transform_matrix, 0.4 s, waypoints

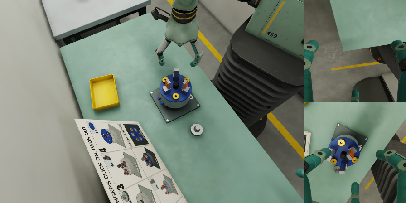R 411 -217 230, 0 0 -100, -91 41 0, 93, tips 0 -59 147, 45 26 147, -45 26 147. L 487 304 217, 0 0 -100, 0 -100 0, 142, tips 0 82 147, 71 -41 147, -71 -41 147. Base. Camera 731 3 689, -28 -34 -90, -68 73 -6
right matrix: -0.406 -0.914 -0.003 0.411 -0.914 0.406 0.001 -0.217 0.000 0.003 -1.000 0.230; gripper: 0.093; thumb: 0.000 -0.059 0.147; index: 0.045 0.026 0.147; middle: -0.045 0.026 0.147
left matrix: 1.000 0.001 -0.002 0.487 0.001 -1.000 0.001 0.304 -0.002 -0.001 -1.000 0.217; gripper: 0.142; thumb: 0.000 0.082 0.147; index: 0.071 -0.041 0.147; middle: -0.071 -0.041 0.147
base: 0.000 0.000 0.000

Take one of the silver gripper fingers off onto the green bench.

right matrix: 0.169 -0.986 0.001 0.422 -0.986 -0.169 0.004 -0.206 -0.004 -0.001 -1.000 0.208; gripper: 0.061; thumb: 0.000 -0.045 0.147; index: 0.029 0.017 0.147; middle: -0.029 0.017 0.147
